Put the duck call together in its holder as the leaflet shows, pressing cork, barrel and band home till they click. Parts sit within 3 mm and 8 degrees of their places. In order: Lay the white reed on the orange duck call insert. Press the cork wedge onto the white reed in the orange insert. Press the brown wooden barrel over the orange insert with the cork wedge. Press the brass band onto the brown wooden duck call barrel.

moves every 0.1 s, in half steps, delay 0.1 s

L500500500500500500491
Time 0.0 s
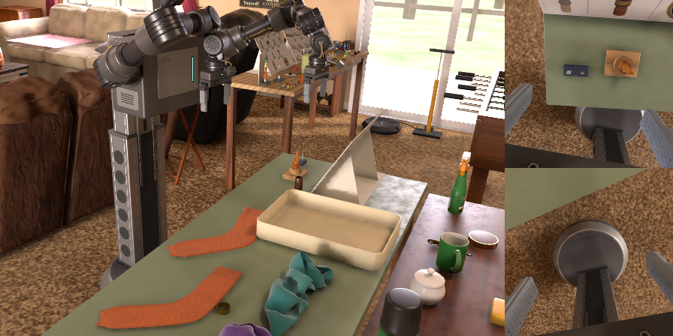C523 R470631681500600500440500420110e438557630 L562634731500600500441500420110e542560788

R494504487500504500500e485492491 L497510506500498500500
R484510465500512500500e461482479 L494528513500496500474e501502516
R474514439500520500500e437474467 L490550523500494500500e502500527
R463518417500526500500e418472458 L484568534500492500470e508514536
R459522406500530500500e408474458 L481580539500490500500e516534539
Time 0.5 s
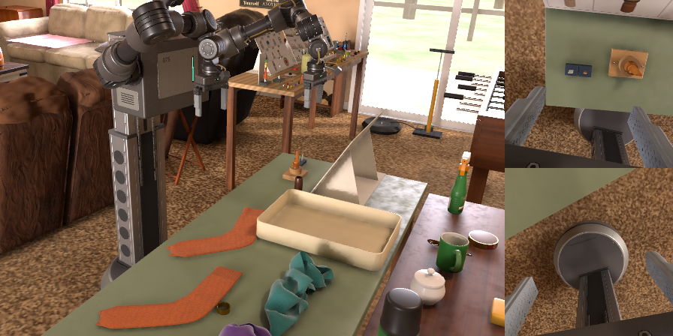C523 R465634669500600500430500429110e425552623 L560644735500600500444500417070e543561793

R459524404500532500500e410492457 L481586539500490500479e522546540
R459522404500532500500e416500458 L483588540498490500500e520552536
R459522402500532500500e419506460 L484588538500488500483e519552532
R459522404500532500500e425520461 L485588532500490500500e516552523
R459524404500532500500e429532462 L488590524500492500496e515558517
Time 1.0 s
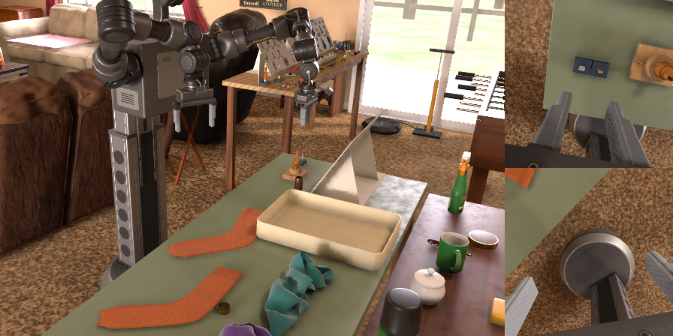C523 R454640643500600501412500453110e402553612 L556668746500600500453500412035e548575801

R465520415498528500500 L493592519500494500500e517566509
R472514437498522500500 L496594513e517576507
R484506465498512500500 L499580508e513568506
L499562506
R500500500 L498534502
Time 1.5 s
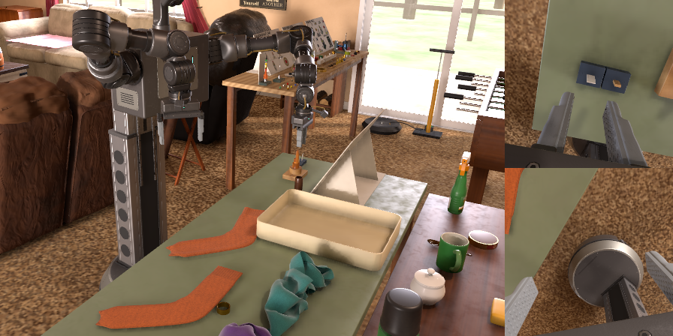C523 R447644629501600500405501468110e391558607 L554691749500600500455500411031e552592802

R500500500 L498512500498500500503
hold
L500498498500500500500
hold
L500500500500500500503
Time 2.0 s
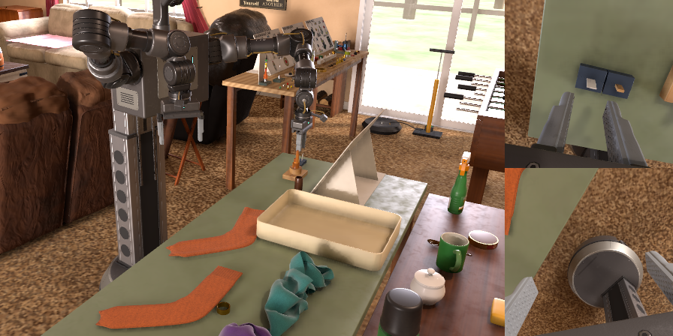C523 R447644628500600500405500468110e391558607 L554692749500600500455500411031e552593802

L500500500500500500503
L500500500500500500496
hold
hold
hold
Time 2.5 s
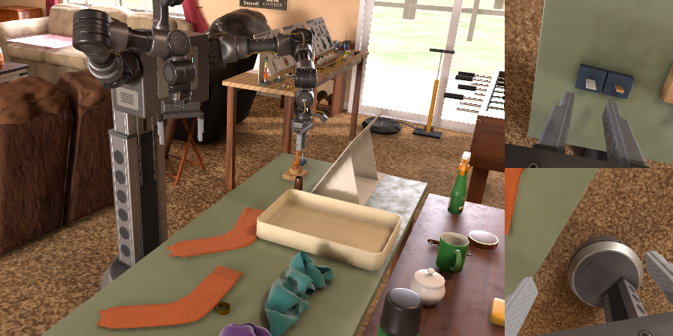C523 R447644628500600500405500468110e391558607 L554692749500600500455500411030e552593802

L502512500501500504500
L504524499503502507500
L504528499503502505500
L502524500502502502495
L500514500
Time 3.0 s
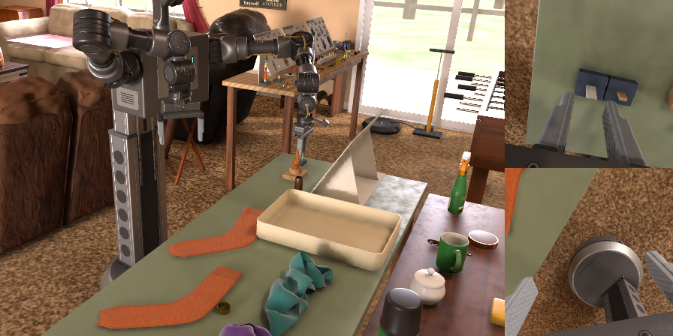C523 R447644628500600500405500468110e391558607 L555698748496600502454500411030e553597799

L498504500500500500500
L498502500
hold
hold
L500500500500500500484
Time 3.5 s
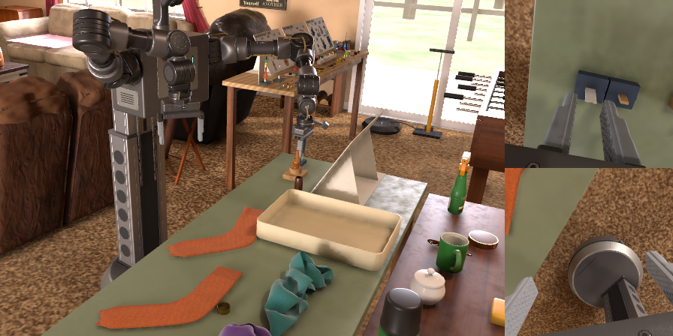C523 R447644628500600500405500468110e391558607 L555699748496600502454500411025e553598799

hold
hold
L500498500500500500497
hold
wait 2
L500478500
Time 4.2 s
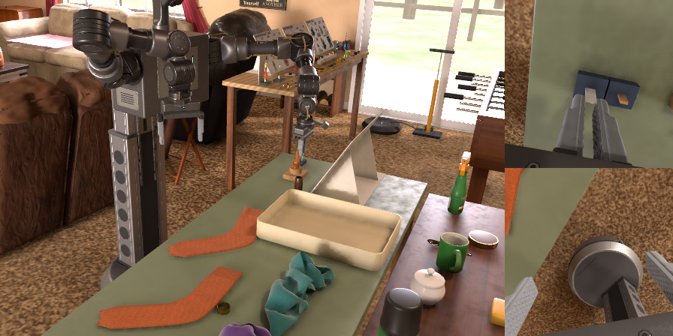C523 R447644628500600500405500468110e391558607 L555698748496600502454500411010e553597799

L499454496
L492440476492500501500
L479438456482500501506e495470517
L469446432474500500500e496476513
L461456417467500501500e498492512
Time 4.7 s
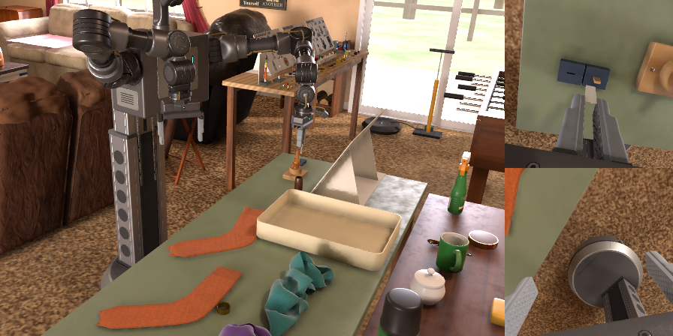C523 R447644629500600500405500468110e391558607 L551684739496599490454489412010e552590802

L459464406465502502500e500504500
L463474407467502503500e502508490
L472488422475502502500
L483496444483500503500
L493500470
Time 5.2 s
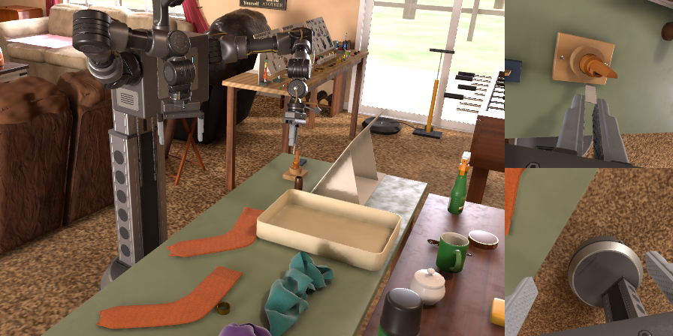C523 R447644628500600500405500468110e391558607 L542678718494594466454467418010e552592799

L497500491
hold
hold
L511506496500502502500
L520510491501502504500
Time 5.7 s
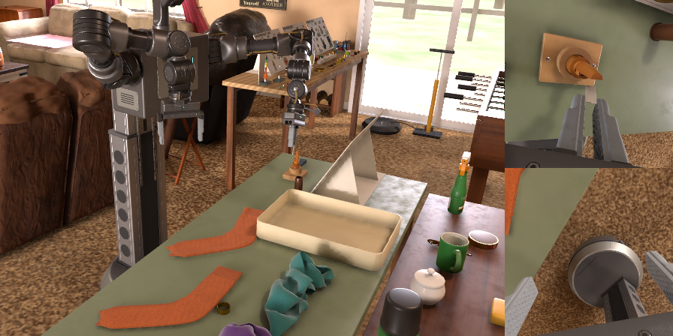C523 R447644629500600500405500468110e391558607 L542678716493593465454466418010e552593799

L518510491
L509508495
L504506503
L503504507
L505502507
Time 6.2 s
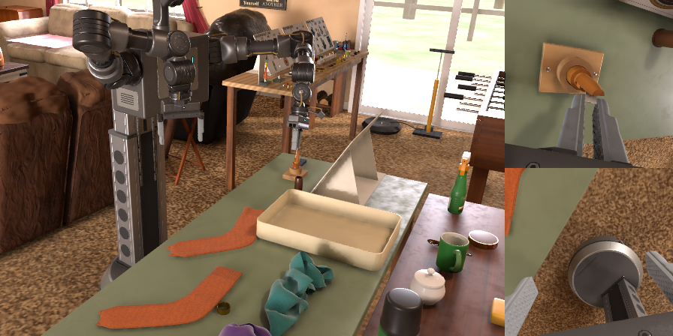C523 R447644628500600500405500468110e391558607 L545681715492593465454466418010e552594798

L505502507
hold
hold
L498502498509500495500
L497504495518498491500
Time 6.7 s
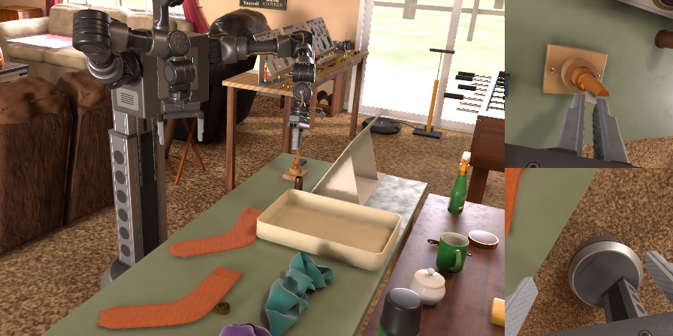C523 R447643629500600500405500468110e391558607 L546681716493594467453468418010e552594797

L497508493528498490500
L498508489534498491500
L496508489536498492500
L495508491532498491500e480480401
L497504495519498493500
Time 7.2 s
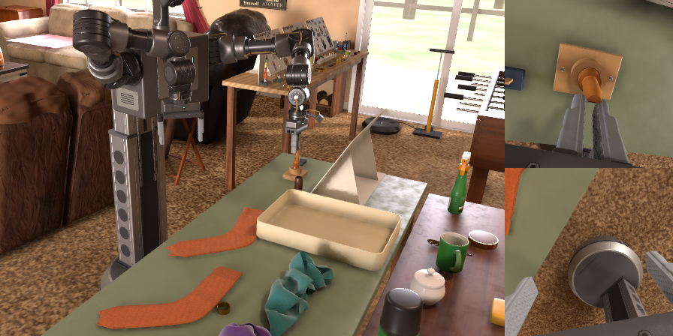C523 R447644628500600500405500468110e391558607 L545683714501600495453496412010e549589773

hold
hold
hold
hold
L500500498
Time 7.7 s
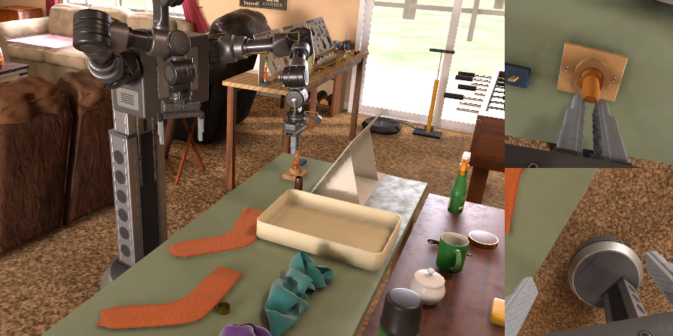C523 R447644629500600500405500468110e391558607 L545683714503600498454499411010e548588770

hold
hold
L500500502500500500515
L500500500500500500508
L500500500
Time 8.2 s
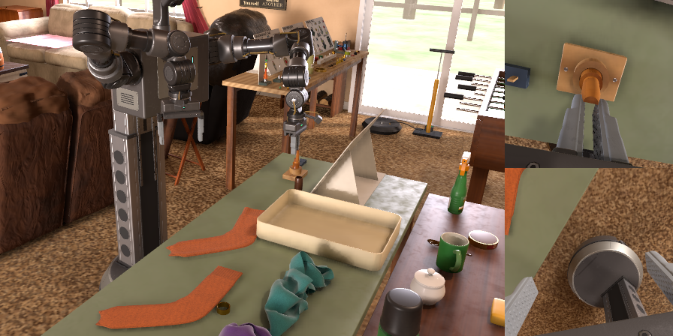C523 R447644629500600500405500468110e391558607 L545683714503600498454500411014e548588770

hold
L497498504
L491490515
L490488533500500500506e512518538
L508506560
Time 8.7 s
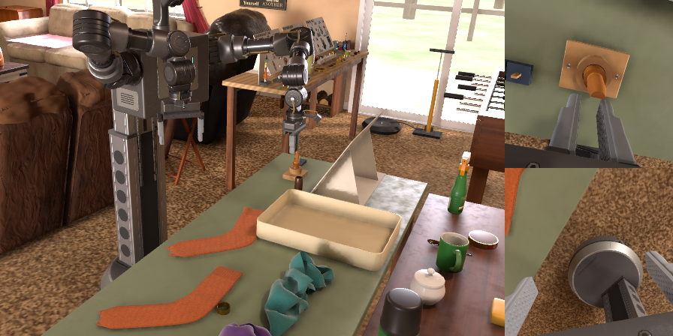C523 R447644628500600500405500468110e391558607 L544682716503600498454500411018e549588771

L529532582500500500510
L532550588502500502500
L525556583503500505512
L518546564
L511534542502500502500
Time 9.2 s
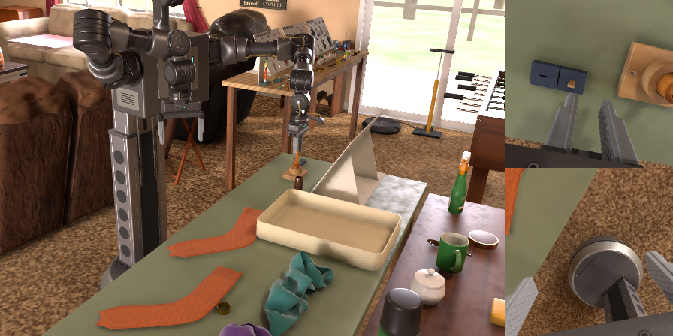C523 R447644629500600500405500468110e391558607 L551693738501600499454500411030e553598793

L507518521
hold
hold
hold
hold
L496512497500500500503
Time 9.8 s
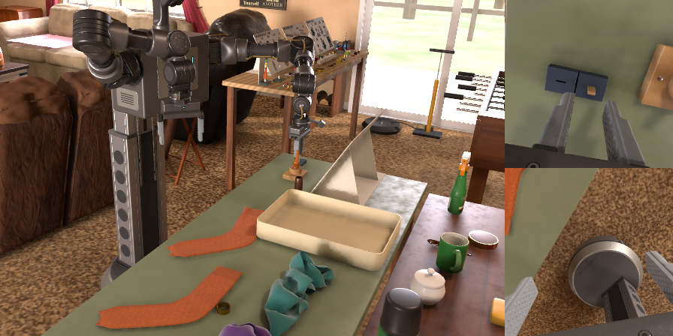C523 R447644628500600500405500468110e391558607 L551696741500600500454500411030e553600795

L496526497
L498528500e500508490
L498522502500500498492e501506494
L498512500
L498508502
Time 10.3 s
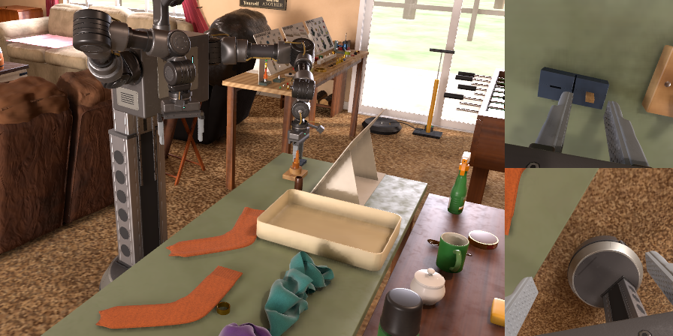C523 R447644628500600500405500468110e391558607 L551702740501600500454500411025e553603793

hold
hold
L500500500500500500482
hold
hold
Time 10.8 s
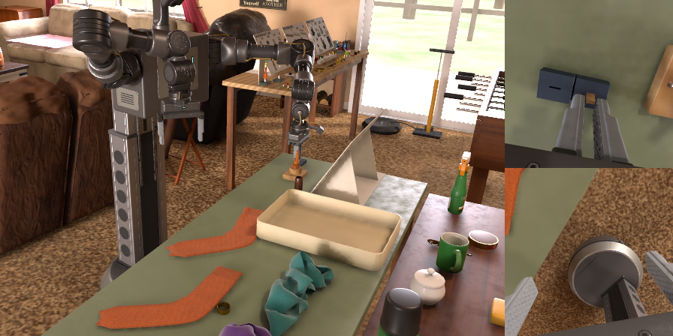C523 R447644628500600500405500468110e391558607 L551702740501600500454500411008e553603793

hold
hold
L500500500500500500497
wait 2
L500476500
L498452498
